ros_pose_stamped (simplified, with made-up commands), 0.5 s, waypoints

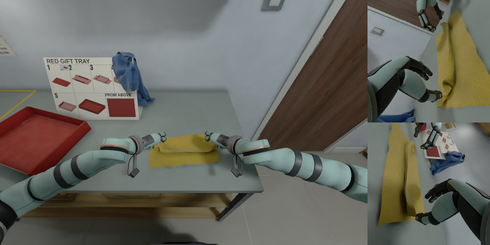R 516 -123 830, 48 -1 -88, 53 81 27, 37, tips 12 14 105, 18 64 105, 3 64 105. L 511 110 831, 46 0 -89, -51 82 -27, 38, tips 13 -14 105, 18 -65 105, 3 -64 106. Base. Head 0 36. Camera 177 0 1314, 68 0 -73, 0 -100 0
right_pose: {position: {x: 0.5161, y: -0.1232, z: 0.8299}, orientation: {x: 0.304, y: 0.920, z: 0.071, w: 0.235}}
right_gripper: {position: 0.0373}
right_thumb: {thumb_x: 0.0124, thumb_y: 0.0141, thumb_z: 0.1046}
right_index: {index_x: 0.0177, index_y: 0.0641, index_z: 0.1049}
right_middle: {middle_x: 0.0031, middle_y: 0.0638, middle_z: 0.1050}
left_pose: {position: {x: 0.5108, y: 0.1100, z: 0.8313}, orientation: {x: -0.295, y: 0.926, z: -0.074, w: 0.225}}
left_gripper: {position: 0.0379}
left_thumb: {thumb_x: 0.0129, thumb_y: -0.0140, thumb_z: 0.1046}
left_index: {index_x: 0.0177, index_y: -0.0646, index_z: 0.1050}
left_middle: {middle_x: 0.0034, middle_y: -0.0644, middle_z: 0.1056}
base: {forward: 0.0000, left: 0.0000, turn_left: 0.000}
head: {pan: 0.001, tilt: 0.629}

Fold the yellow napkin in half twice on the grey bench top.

right_pose: {position: {x: 0.5618, y: -0.1277, z: 0.8620}, orientation: {x: 0.311, y: 0.944, z: 0.029, w: 0.101}}
right_gripper: {position: 0.0372}
right_thumb: {thumb_x: 0.0124, thumb_y: 0.0142, thumb_z: 0.1046}
right_index: {index_x: 0.0172, index_y: 0.0649, index_z: 0.1049}
right_middle: {middle_x: 0.0032, middle_y: 0.0639, middle_z: 0.1050}
left_pose: {position: {x: 0.5498, y: 0.1130, z: 0.8604}, orientation: {x: -0.302, y: 0.948, z: -0.033, w: 0.099}}
left_thumb: {thumb_x: 0.0131, thumb_y: -0.0136, thumb_z: 0.1046}
left_index: {index_x: 0.0177, index_y: -0.0646, index_z: 0.1049}
left_middle: {middle_x: 0.0034, middle_y: -0.0646, middle_z: 0.1056}
base: {forward: 0.0000, left: -0.0002, turn_left: 0.000}
head: {pan: 0.003, tilt: 0.631}
